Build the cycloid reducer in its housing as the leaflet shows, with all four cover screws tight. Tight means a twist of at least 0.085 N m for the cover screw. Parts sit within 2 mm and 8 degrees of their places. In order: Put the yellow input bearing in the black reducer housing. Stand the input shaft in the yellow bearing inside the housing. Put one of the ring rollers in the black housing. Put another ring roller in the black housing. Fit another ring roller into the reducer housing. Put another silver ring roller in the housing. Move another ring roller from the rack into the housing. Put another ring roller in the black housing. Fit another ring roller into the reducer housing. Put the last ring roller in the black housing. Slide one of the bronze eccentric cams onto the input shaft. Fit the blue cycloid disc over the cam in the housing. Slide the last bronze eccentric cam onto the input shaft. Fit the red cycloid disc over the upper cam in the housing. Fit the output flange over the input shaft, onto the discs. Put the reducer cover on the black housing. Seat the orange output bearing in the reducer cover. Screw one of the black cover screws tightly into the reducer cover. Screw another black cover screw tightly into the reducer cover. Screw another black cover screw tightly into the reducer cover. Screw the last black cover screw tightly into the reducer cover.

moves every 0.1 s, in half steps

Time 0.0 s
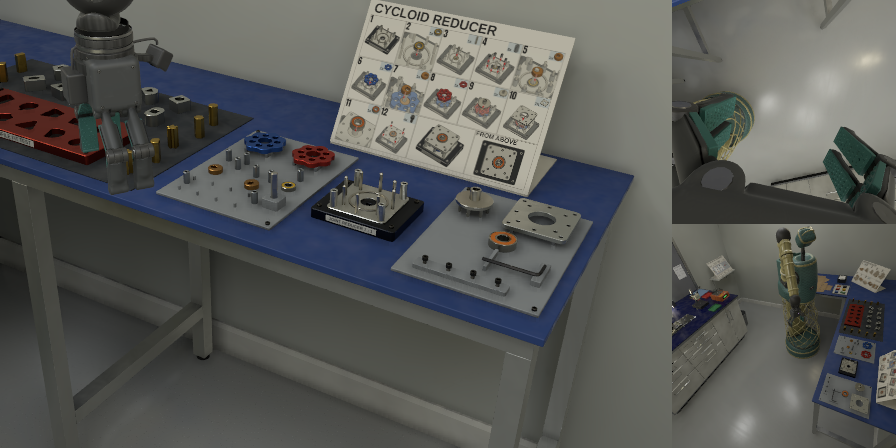C530 R437618479500600500548500412112e358470470

hold
B501500498
B503500493
R500500500 B506500486
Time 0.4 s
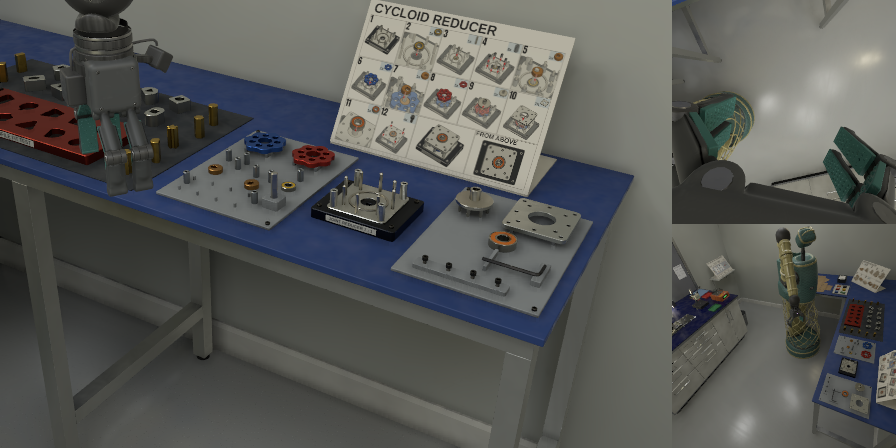C530 R437618477500600500547500412112e359470470

R500500500 B509500479
B512500472
R500500498 B515500466
B518499459
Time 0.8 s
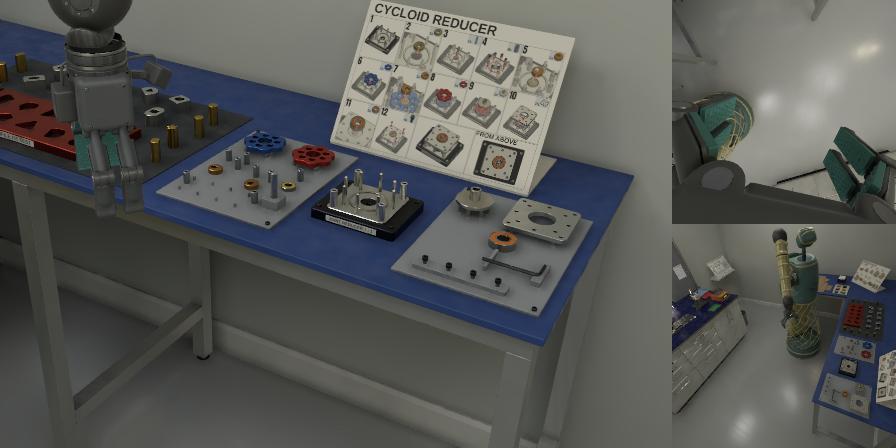C530 R438618465500600500540500408112e359470464

B521499453
B524499448
R500500500 B525499443
B527498437
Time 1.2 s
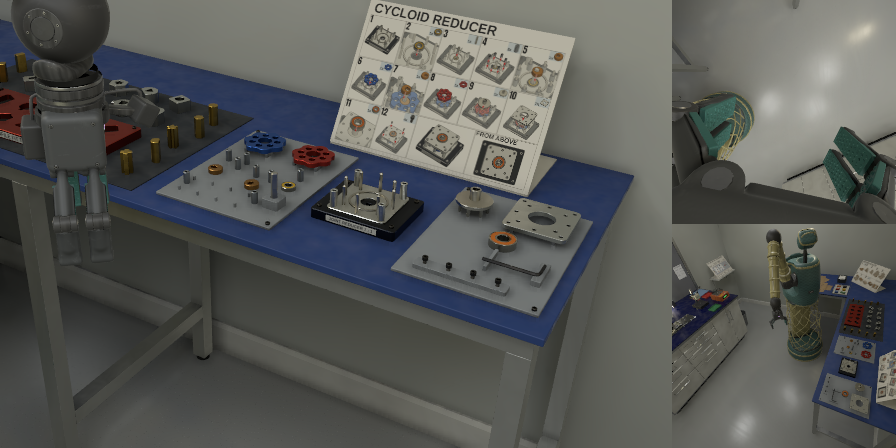C530 R437618438500600500523500403112e359470452

B530498433
B532498430
R502500500 B533498426
R500500500 B534497423
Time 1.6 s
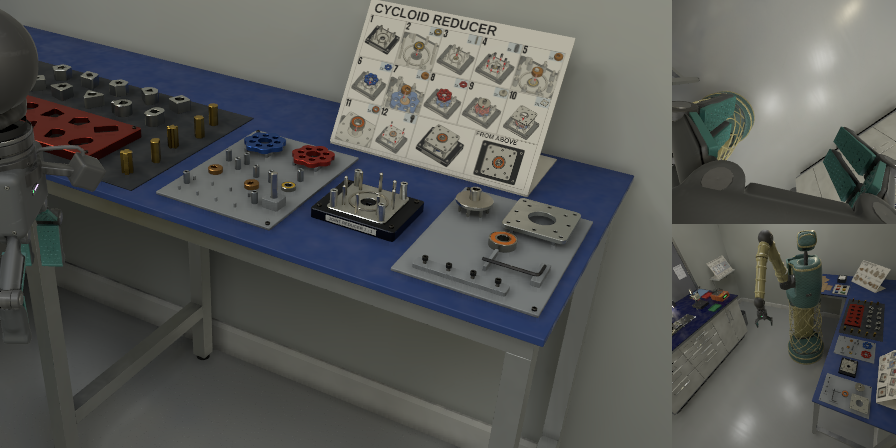C530 R429618405500600500501500400112e356470437

B535497420
B536497420
R500500500 B536497420
B537497419
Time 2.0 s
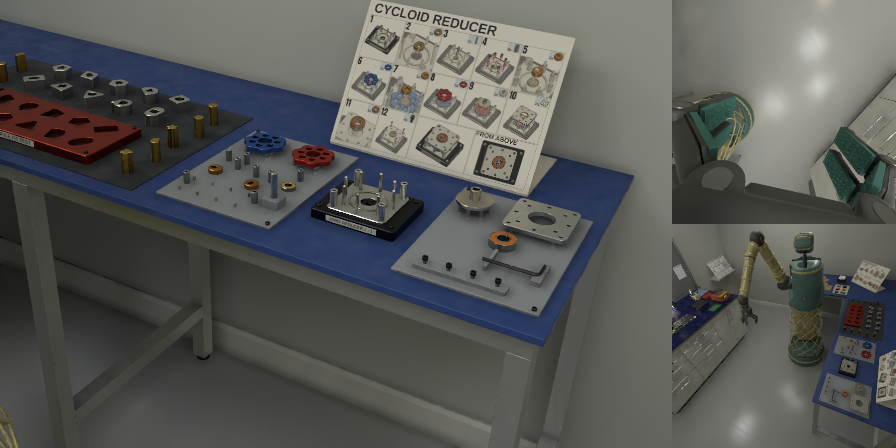C530 R411618372500600500476500403112e348470420

B537497418
B537497418
B536497418
B535497419
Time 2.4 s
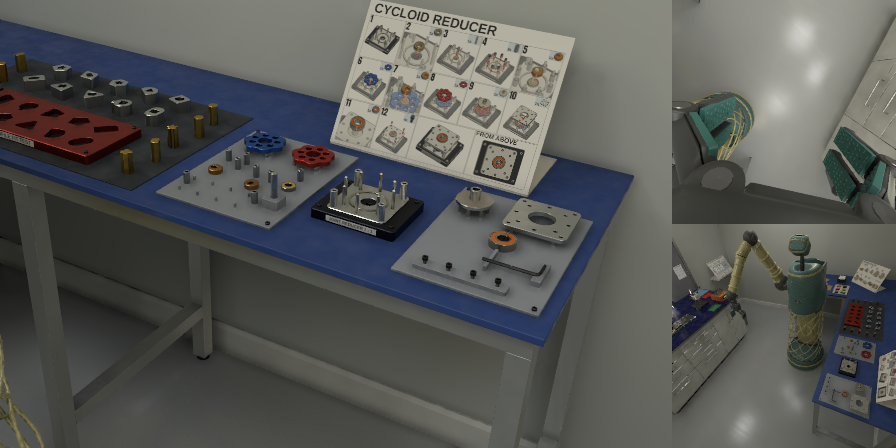C530 R388618346500600500455500411112e337470406

B534497424
B533497427
B531497431
B530498435
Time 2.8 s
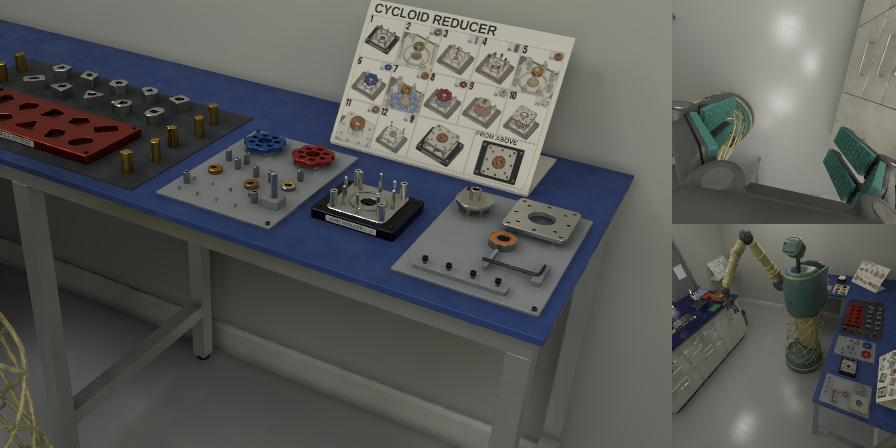C530 R356618324500600500434500425112e323470396

R500498502 B528498440
B525498443
B523498447
B521498454
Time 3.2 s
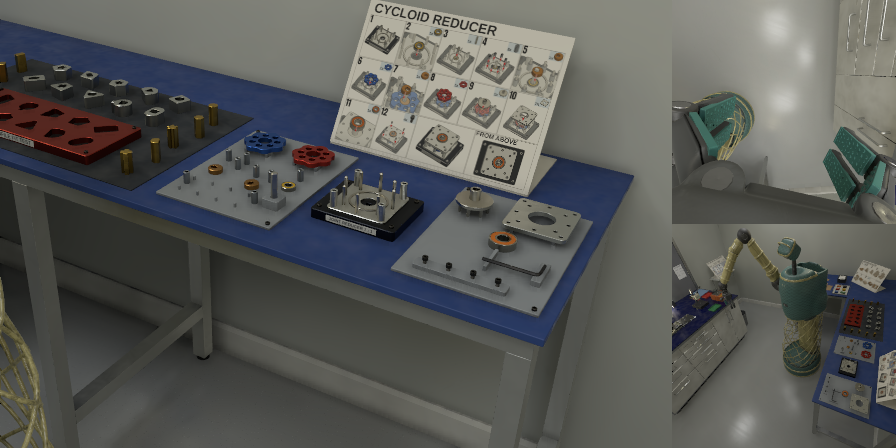C530 R333618314500600500422500438112e312470391

R502500501 B518499459
B515499466
B513499471
B510499477
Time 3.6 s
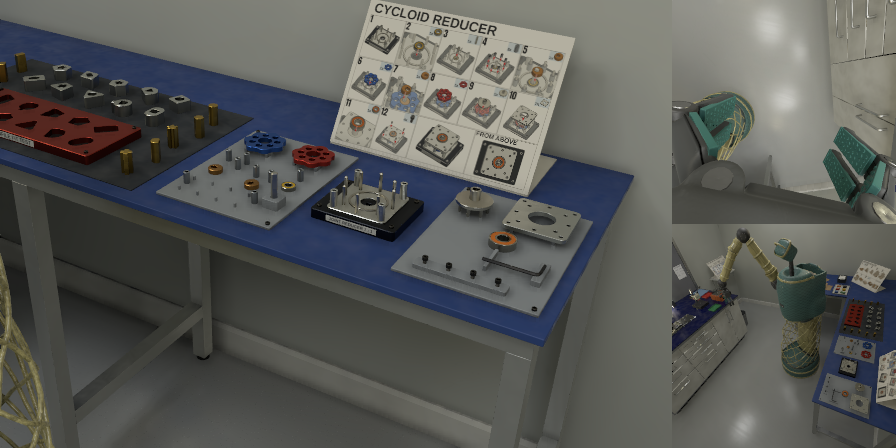C530 R319618310500600500416500446112e305470388

B506499483
R504498501 B503499491
B501499497
B500499503
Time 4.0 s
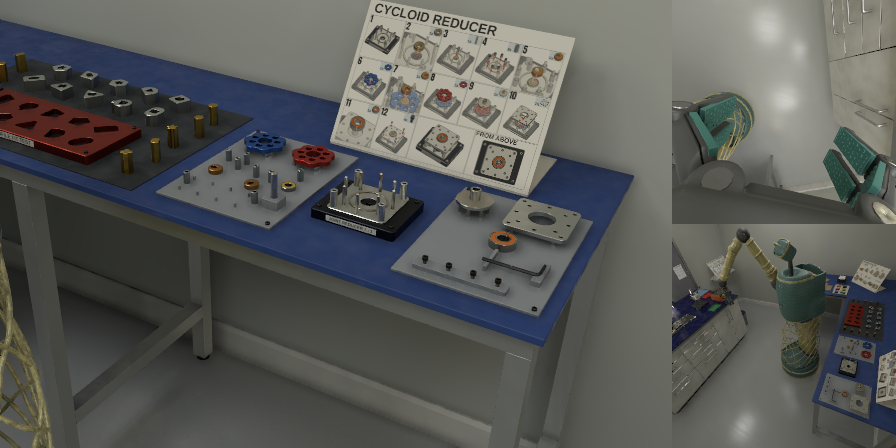C530 R317618310500600500415500447112e304470387

B501499510
B501499517
B502499523
B503499528
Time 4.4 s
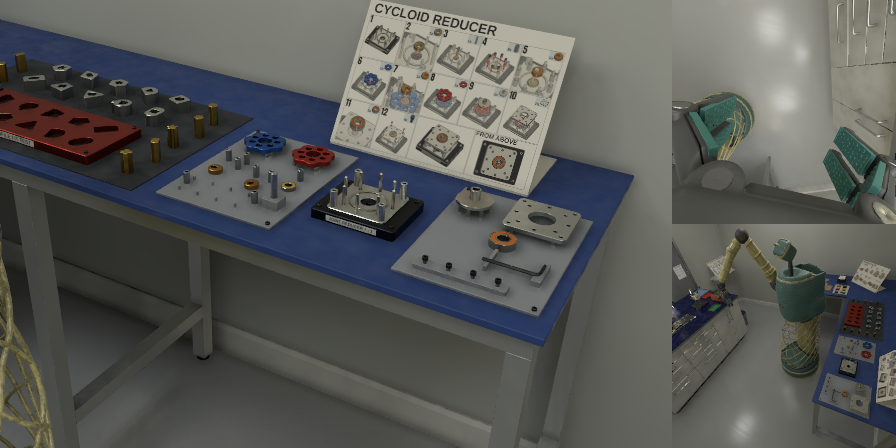C530 R328618308500600500418500442112e309470385

B503499535
R504500499 B503499541
B504499546
B505499550
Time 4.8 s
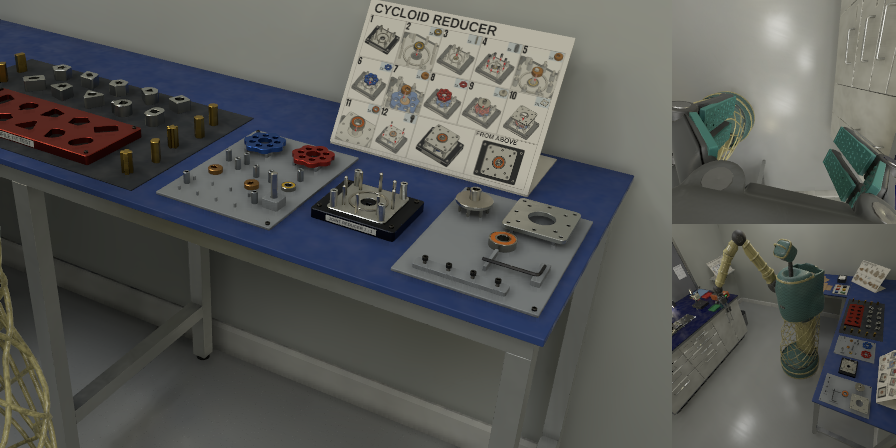C530 R352618306500600500426500432112e323470381

B506499556
B506499561
R502500501 B507499566
B507499568
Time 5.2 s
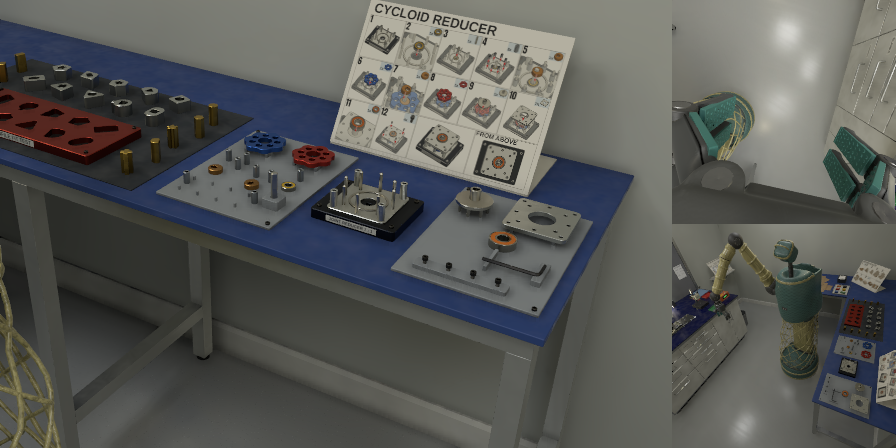C530 R387618309500600500440500420112e344470377

B507499574
B508500577
R501498504 B508500579
B508500582
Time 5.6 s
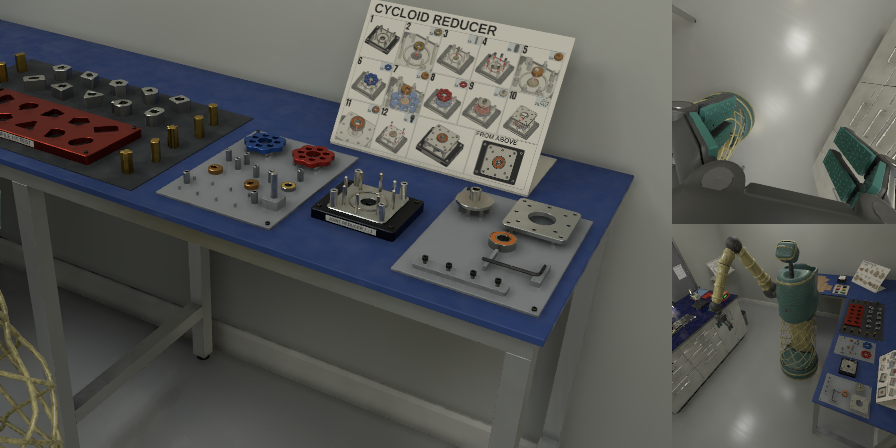C530 R430618323500600500460500409112e371470379

R500498502 B509500585
B509500586
B509500588
B509499588
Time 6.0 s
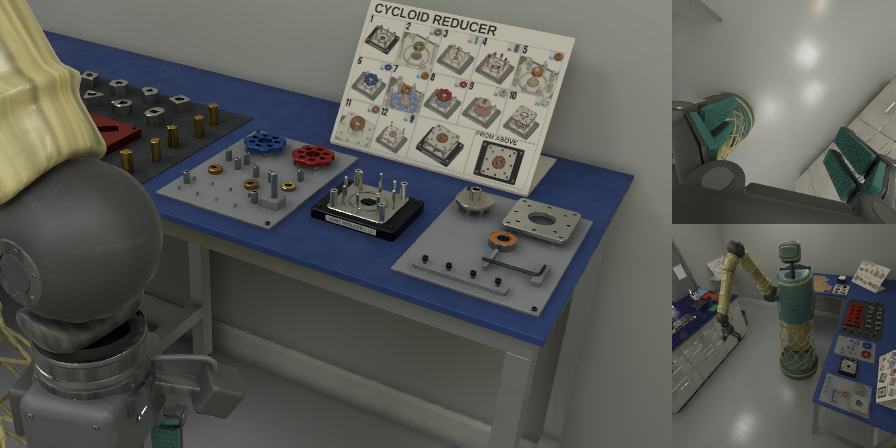C530 R472618347500600500484500401112e401470387

B509499588
B509499589
B509499589
B509499589
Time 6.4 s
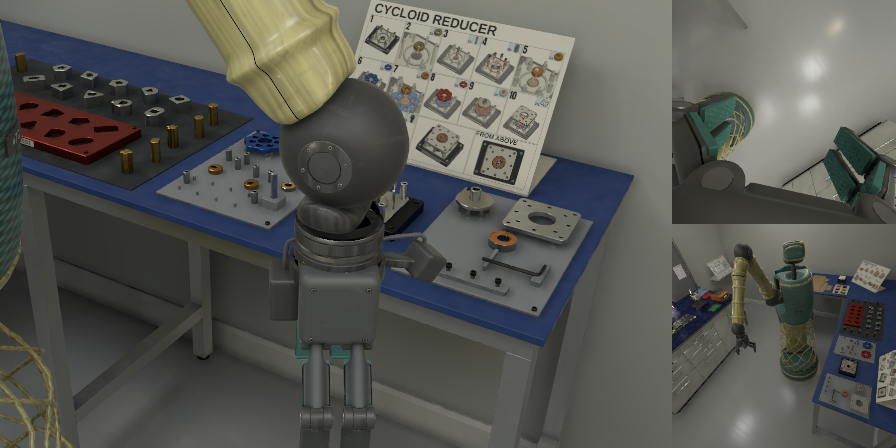C530 R506618382500600500509500400112e427470403

B509499587
B509499585
B508499582
B508499579
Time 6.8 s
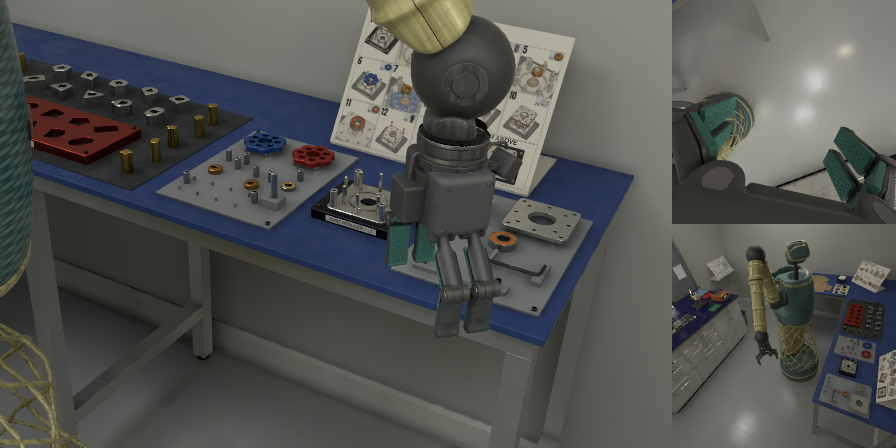C530 R529618423500600500533500406112e448470424

B508499576
B508499573
B507499569
B507499566
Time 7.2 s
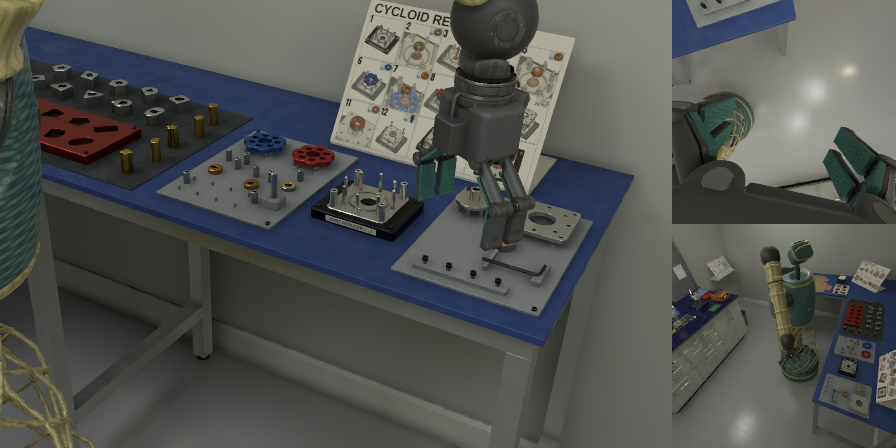C530 R540618456500600500550500413112e462470446

B507499560
B506499554
R500500498 B506499549
B506498543
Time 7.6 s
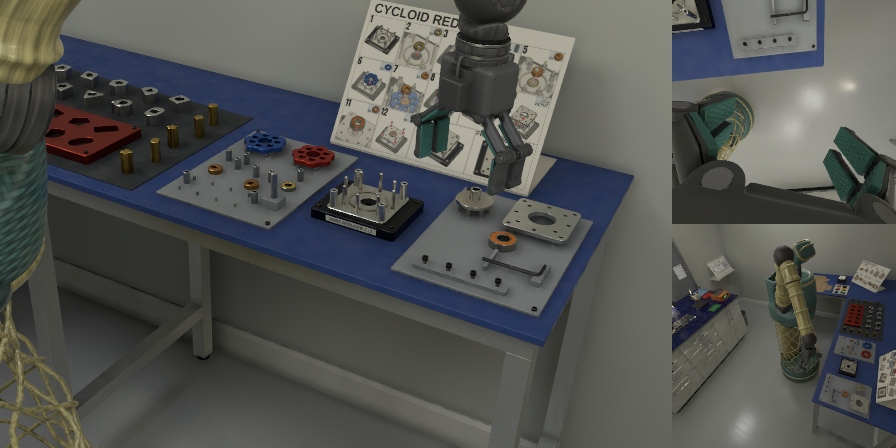C530 R544618490500600500564500424112e469470464

B505498538
R498498499 B504498532
R498498499 B504498525
B504498519
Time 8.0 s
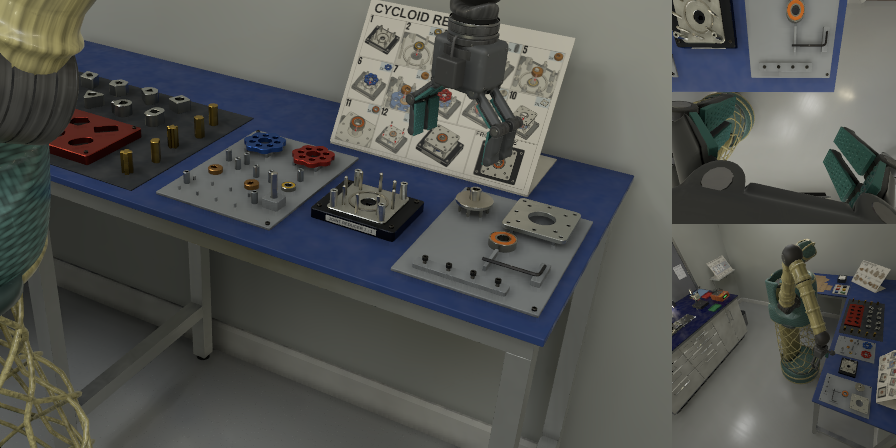C530 R544618507500600500571500430112e471470476

B503498513
R500500498 B502498507
hold
hold
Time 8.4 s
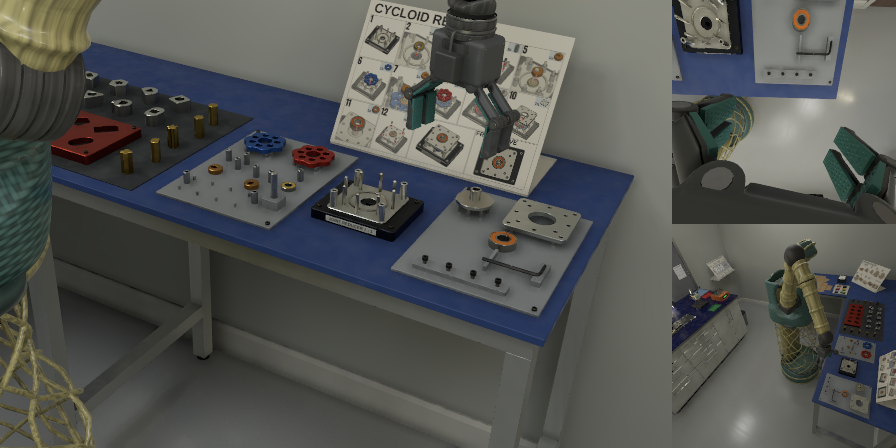C530 R544618511500600500573500431112e472470479

hold
hold
hold
hold
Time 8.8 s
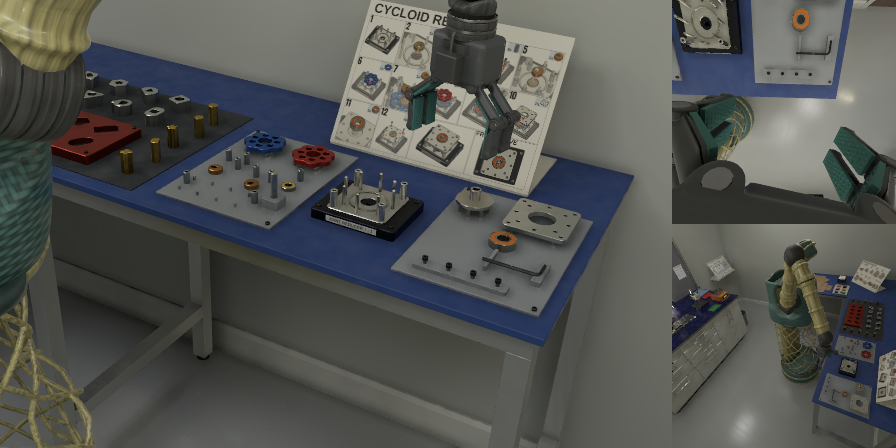C530 R544618511500600500572500431112e472470479

R486508520500500500460 B500500500
R470520540500498500460
R456528557500496500460
R446530568500498500460
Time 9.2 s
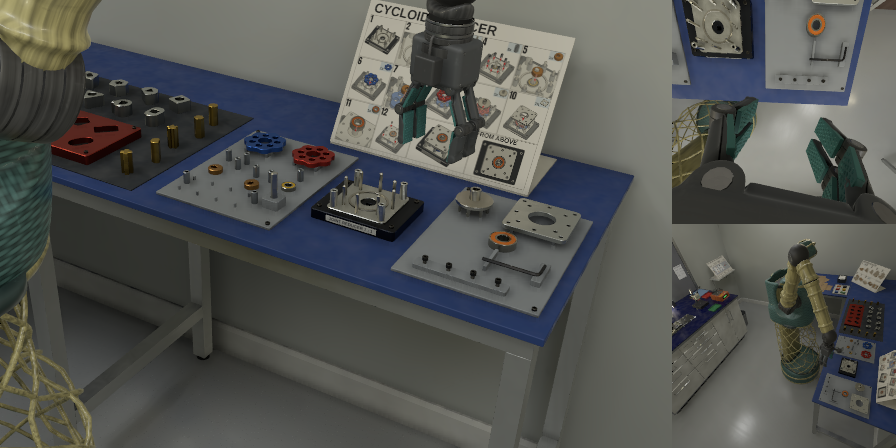C530 R537623520500600500574500432062e472470485

R441534575500498500460
R440534578500498500474
R442534577
R444534577502498500500
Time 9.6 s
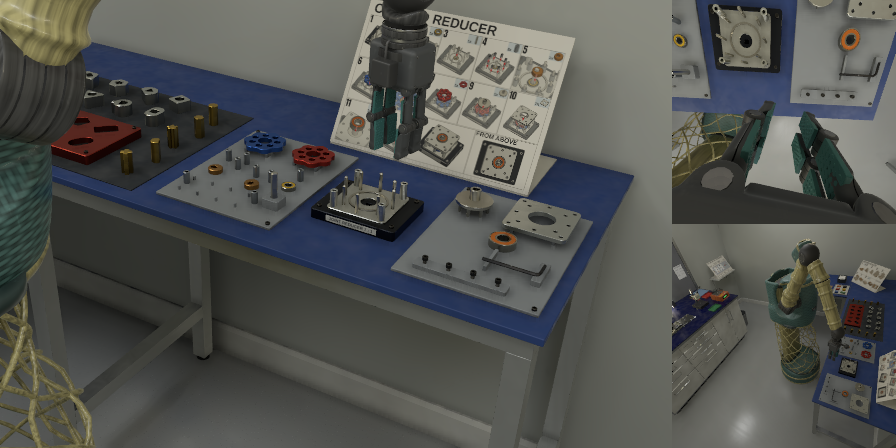C530 R524631537500600499574499433034e469472499

R442536577
R442536577502498501500
R442536577500498502500
R442536579500496500500
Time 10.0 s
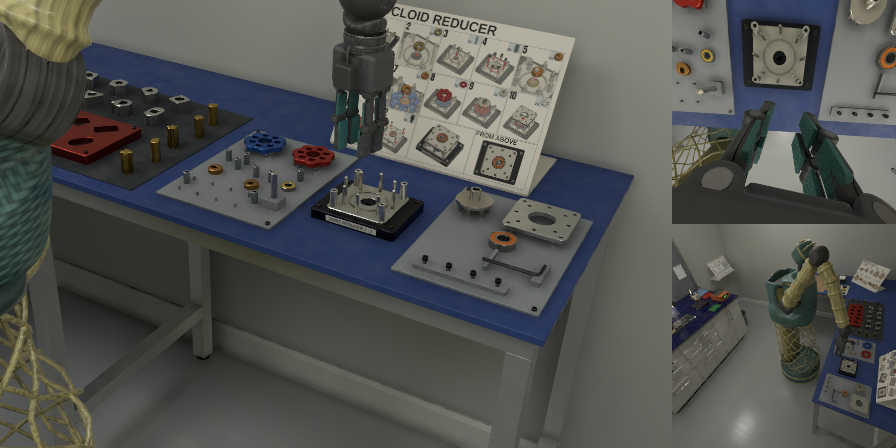C530 R512639554500600499575499434034e466477514

R440534580
R441532581502498500500
R444532579
R444534577502498501500
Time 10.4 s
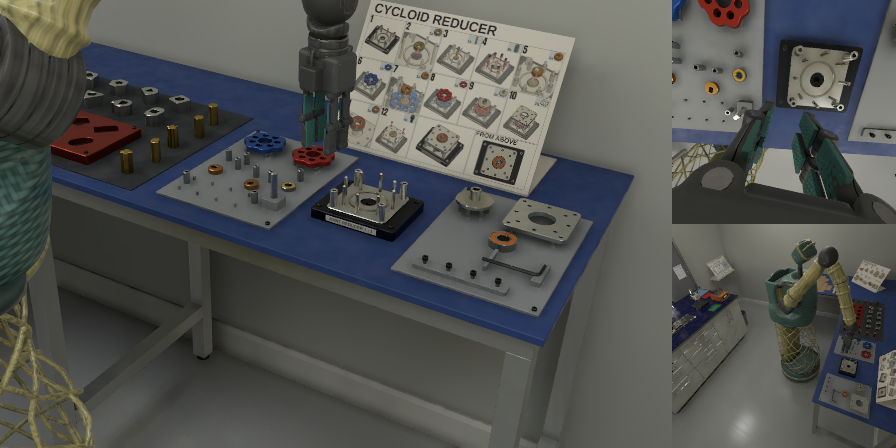C530 R499646571501600499576499436034e459482529

R444534577
R444534577502498500500
R448538569502496500500
R454544560
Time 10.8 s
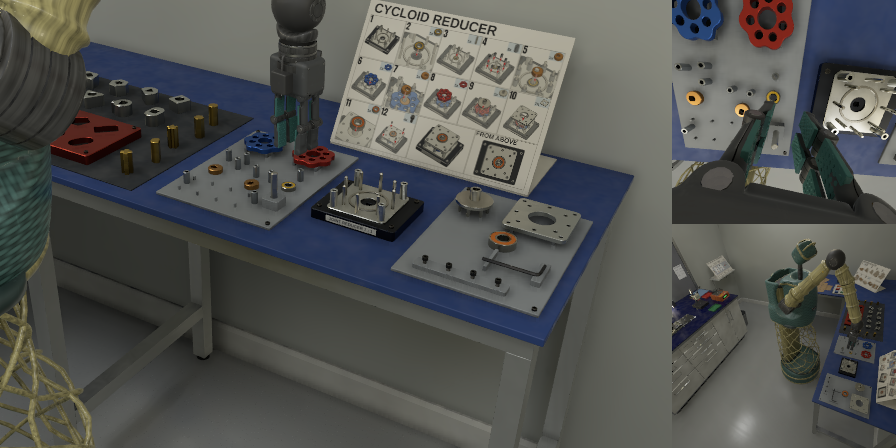C530 R487655587501600499578499437034e453489543

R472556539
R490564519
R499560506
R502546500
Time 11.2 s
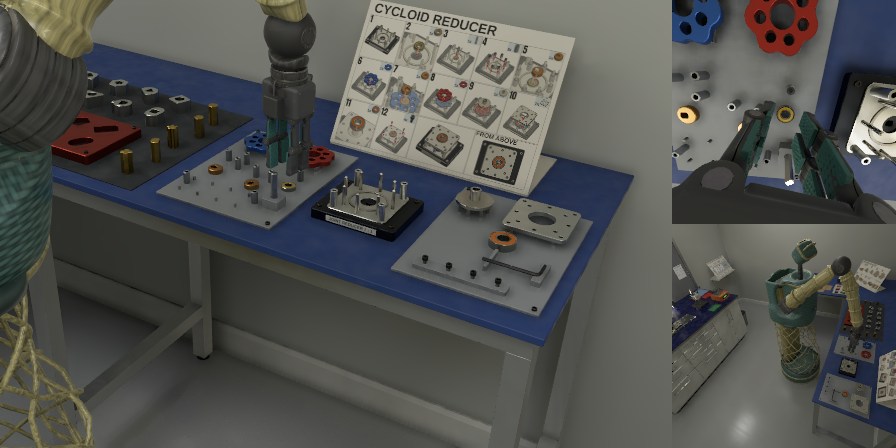C530 R484668591500600500578499437034e455499552

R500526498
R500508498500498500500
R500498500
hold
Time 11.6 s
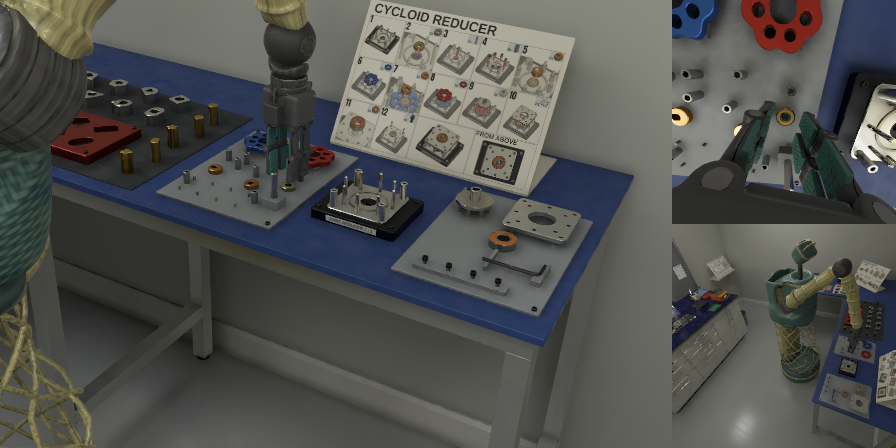C530 R484670591500600499578500438034e457501554

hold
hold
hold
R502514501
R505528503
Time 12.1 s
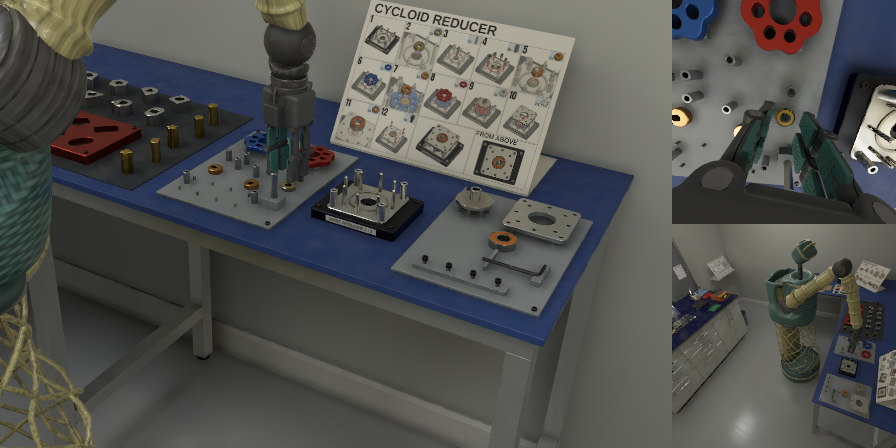C530 R485671591500600500578500438034e458502554

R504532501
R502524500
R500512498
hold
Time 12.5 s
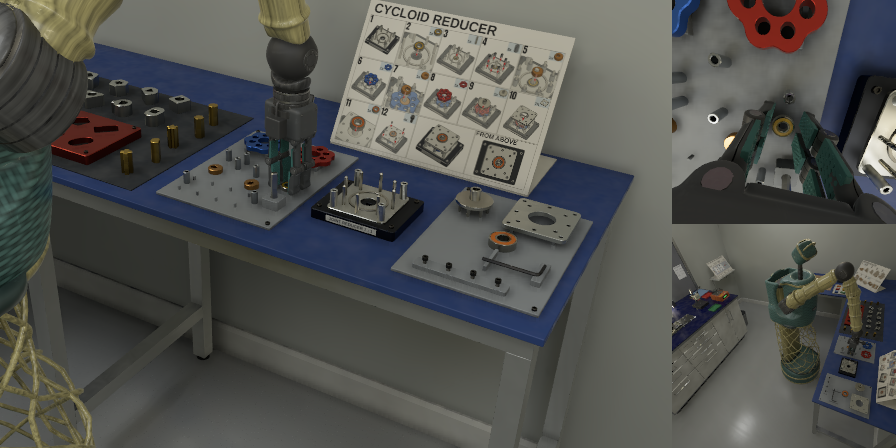C530 R485676591500600499578500438034e460506557

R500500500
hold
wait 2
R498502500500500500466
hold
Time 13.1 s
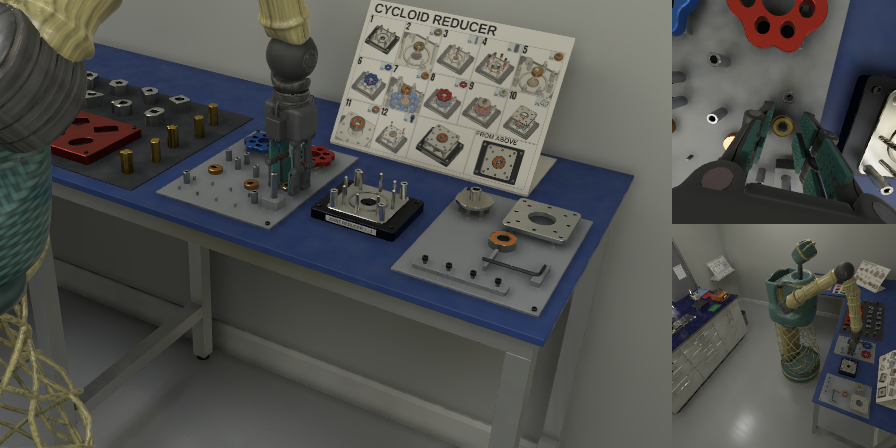C530 R485676591500600500578500438033e460507557

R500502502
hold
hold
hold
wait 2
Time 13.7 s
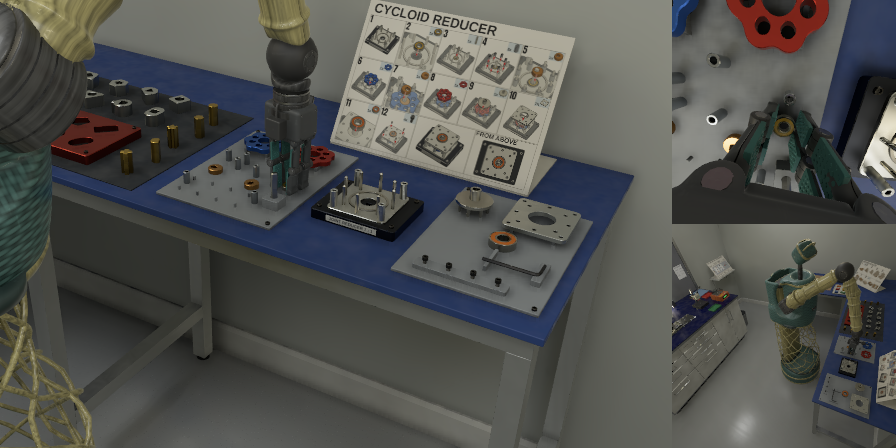C530 R485677591500600500578500438025e460507557

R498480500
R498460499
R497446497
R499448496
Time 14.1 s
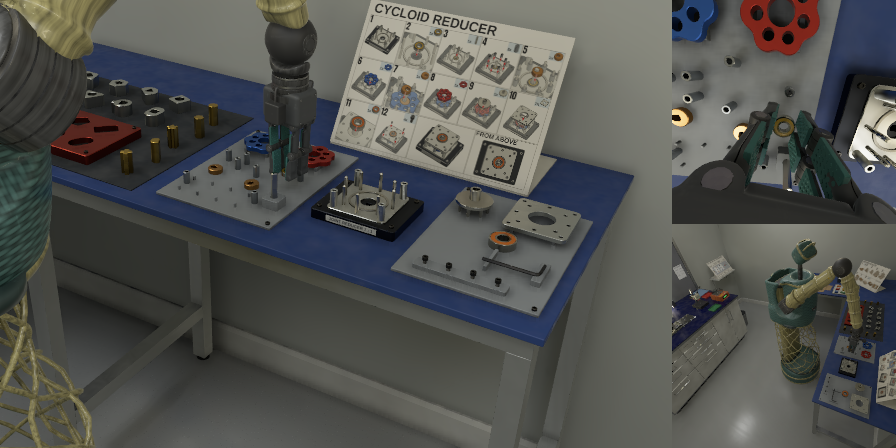C530 R485668591500600500578500438025e457501553

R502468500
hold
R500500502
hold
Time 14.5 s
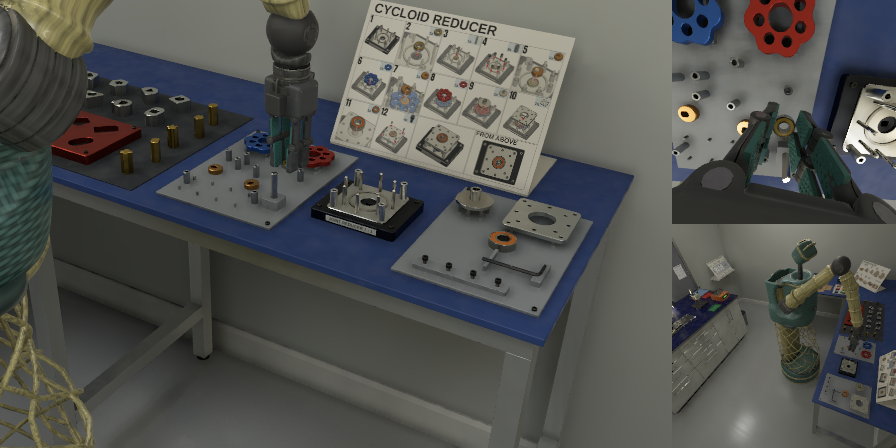C530 R485665591500600499578500438025e456498551

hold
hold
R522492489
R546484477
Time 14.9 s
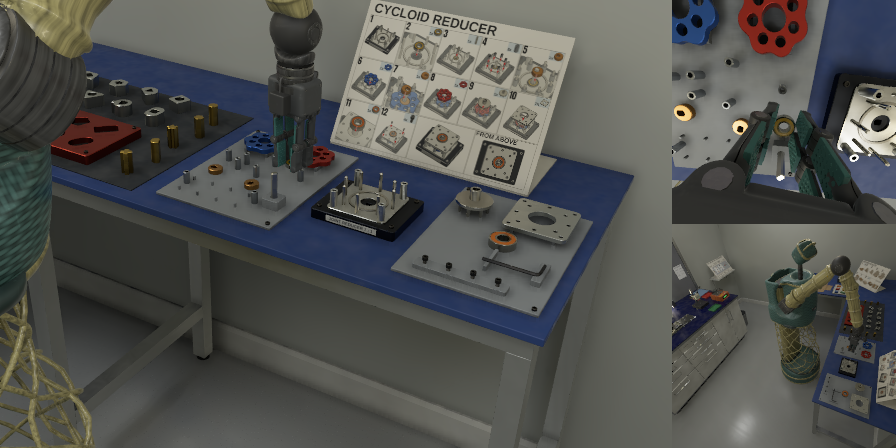C530 R488664590500600499578499438025e457498550

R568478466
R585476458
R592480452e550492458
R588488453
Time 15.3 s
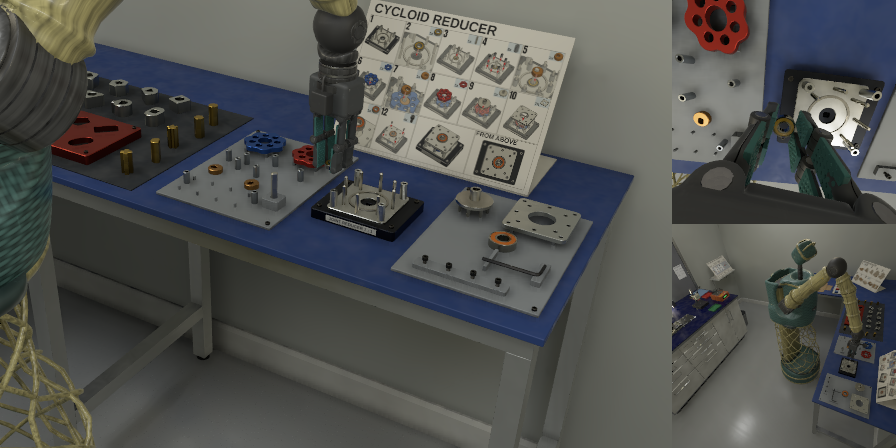C530 R507660580500600500578500438025e468495541

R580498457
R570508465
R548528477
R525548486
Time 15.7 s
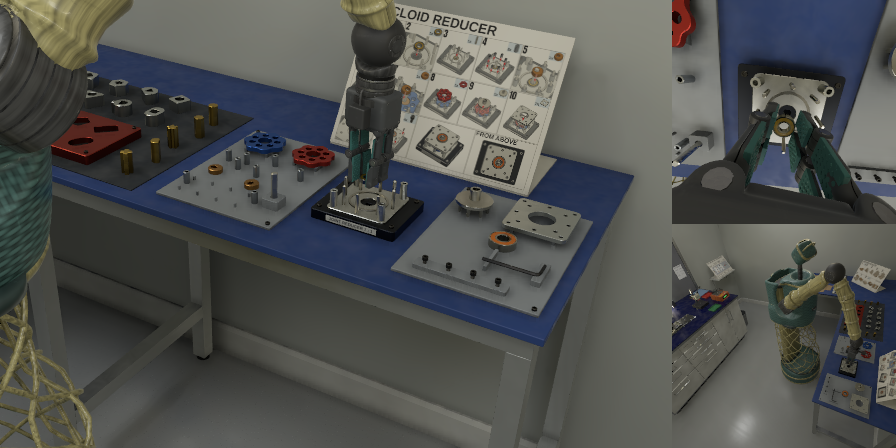C530 R520664573500600500578500438025e479498536

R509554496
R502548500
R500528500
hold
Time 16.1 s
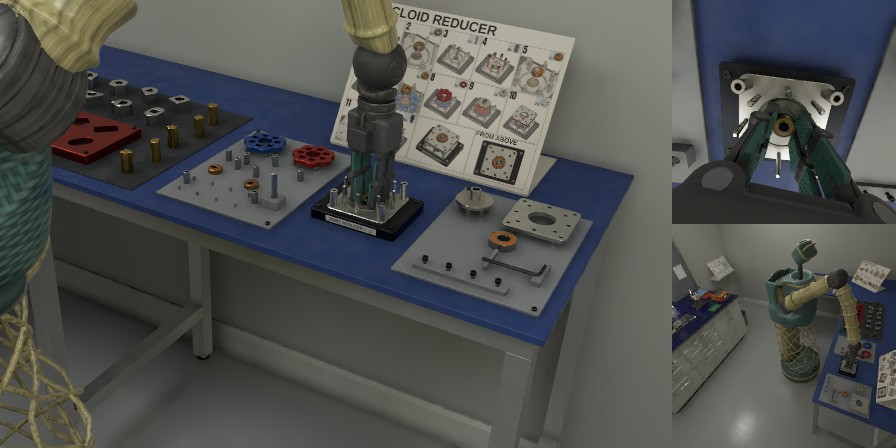C530 R521672573500600500578500438025e484505539

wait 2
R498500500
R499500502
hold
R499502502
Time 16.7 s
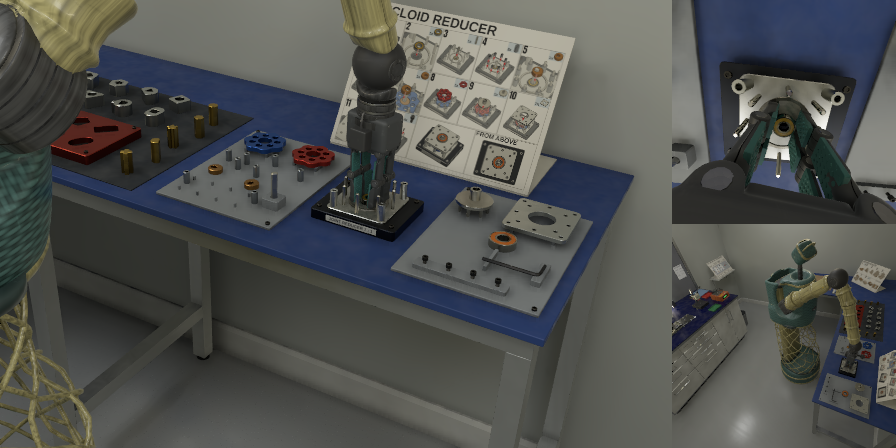C530 R521672573500600500578500438025e484505539

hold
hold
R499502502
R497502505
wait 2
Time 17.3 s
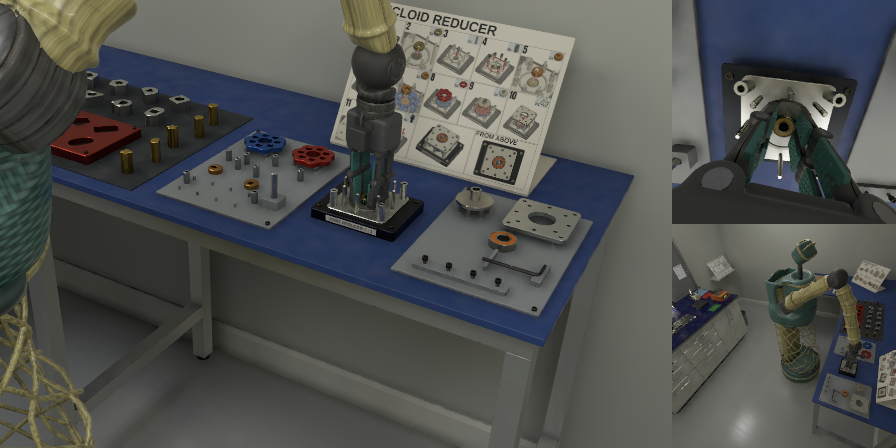C530 R521672574500600500578500438025e483505540

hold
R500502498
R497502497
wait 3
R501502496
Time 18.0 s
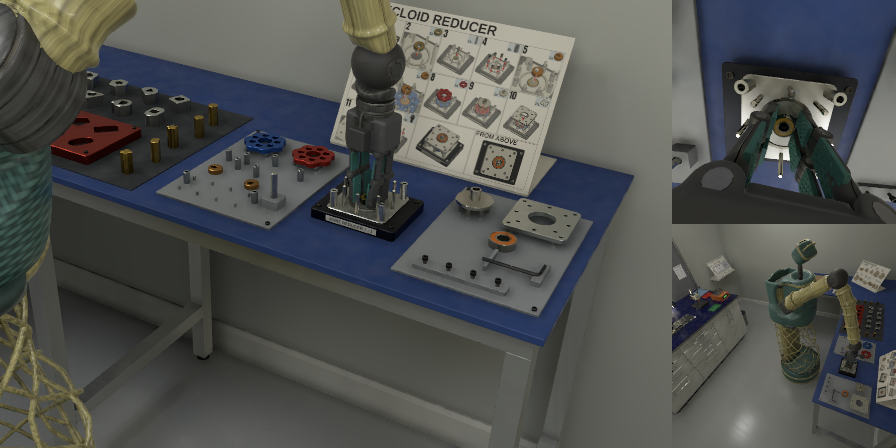C530 R520672574500600500578500438025e484505539

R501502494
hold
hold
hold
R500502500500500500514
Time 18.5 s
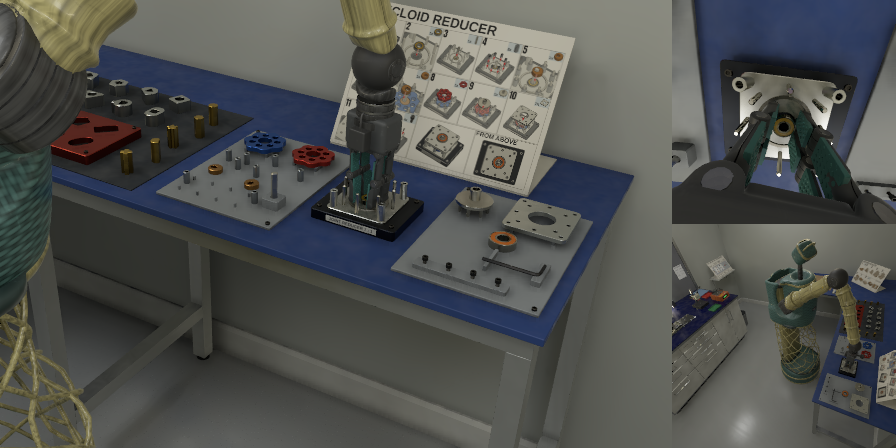C530 R520672573500600499578500438025e484505539

R500502500500500500509
hold
hold
hold
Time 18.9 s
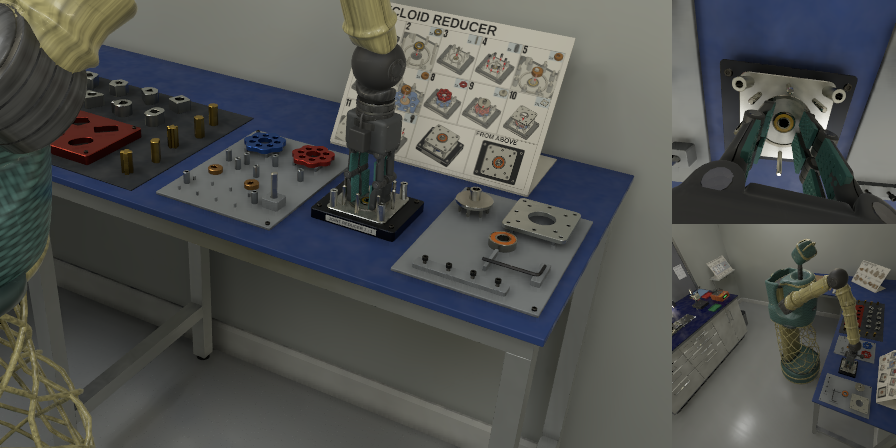C530 R520672573500600500578500438034e484505539

hold
R500476500
R498452500500502500490
R490440500500508500500
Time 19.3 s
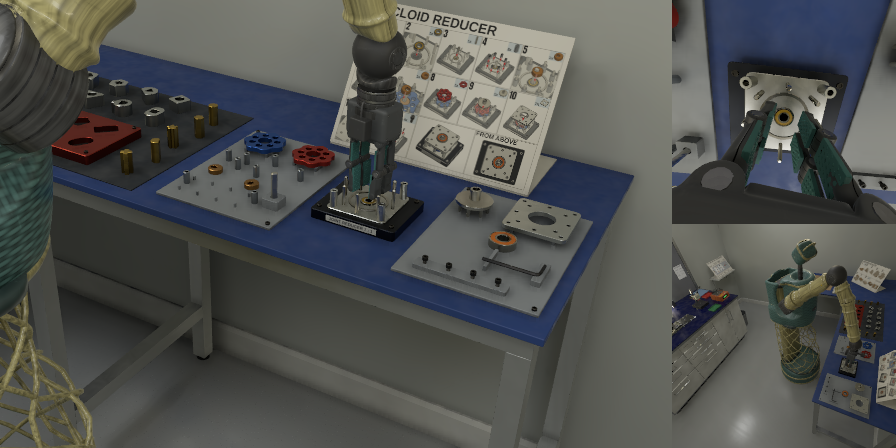C530 R520665573500600500577500437024e481501537

R476444502500514500500
R448460506500520500500
R424476507500524500500
R406486510500528500500
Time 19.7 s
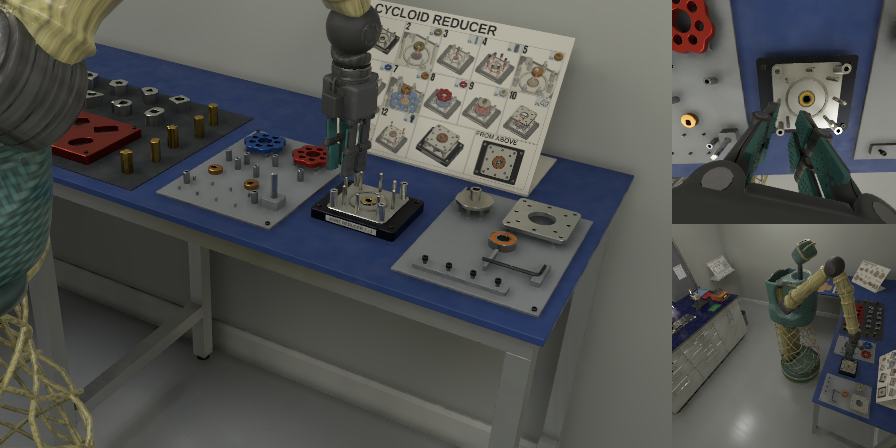C530 R507657574501600500566500425024e469493537

R400492511500528500500
R399496509500528500500
R409500507500528502500
R432510506499528502500
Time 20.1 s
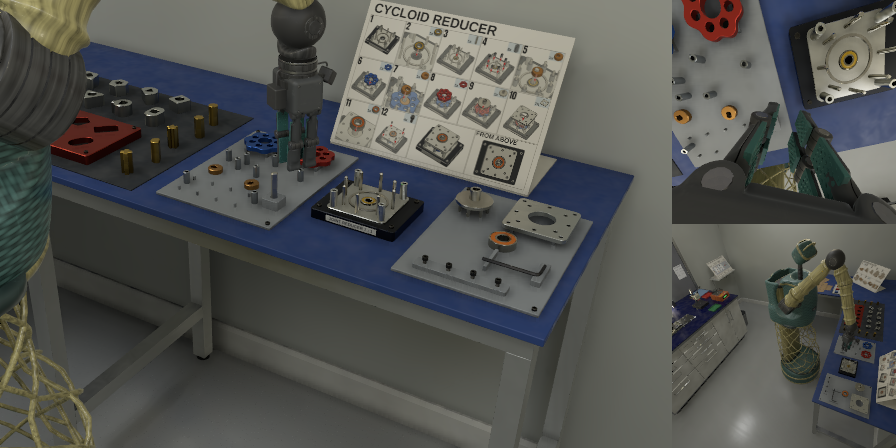C530 R487657576501600500549500413024e453489543

R456518504499526502500
R480514503500516502500
R494504501
hold
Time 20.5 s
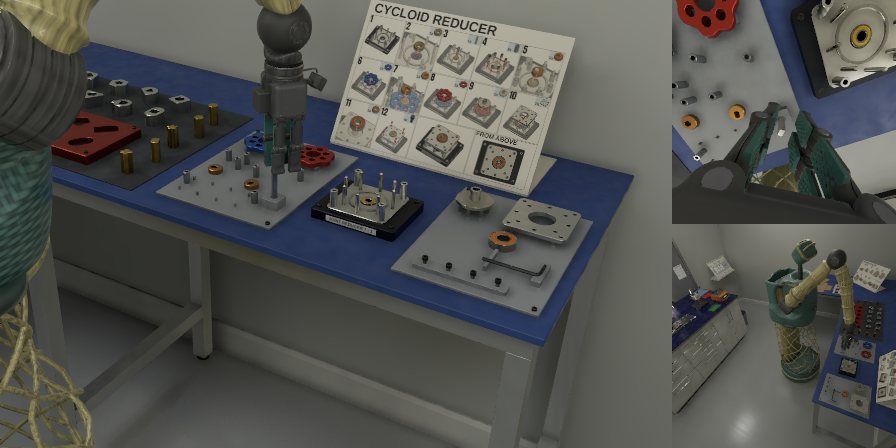C530 R483659576500600500540500408024e449490546

hold
hold
hold
R502510500500512500500
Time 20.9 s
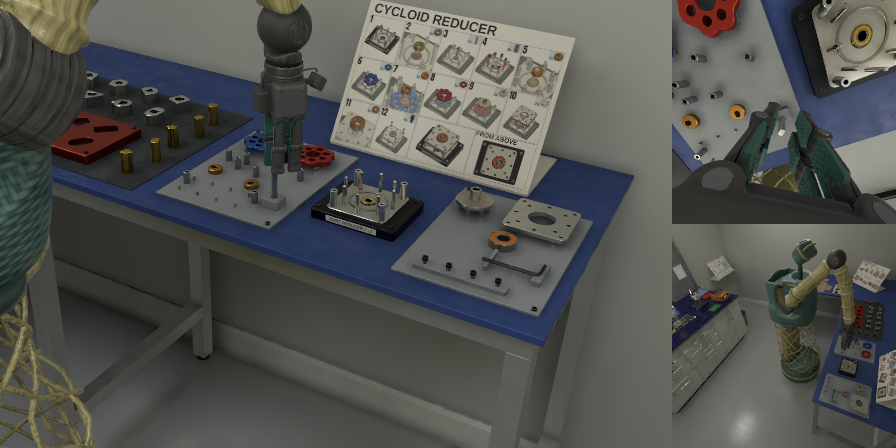C530 R483659576500600500540500408024e449490546

R504518499500522500500
R502526501500516500500
R500530500
R500522498
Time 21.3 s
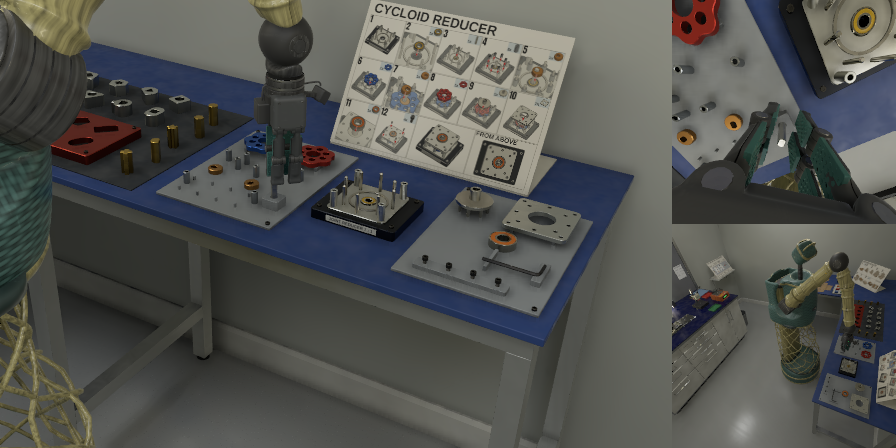C530 R483665576500600500529500404024e452494549

R500510500
hold
hold
R500500500500500500476
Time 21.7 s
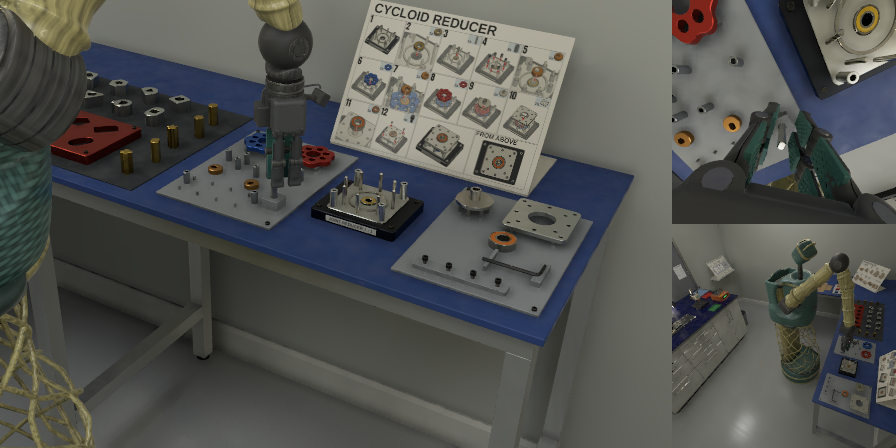C530 R483666576500600500530500404023e453495550

hold
hold
hold
hold
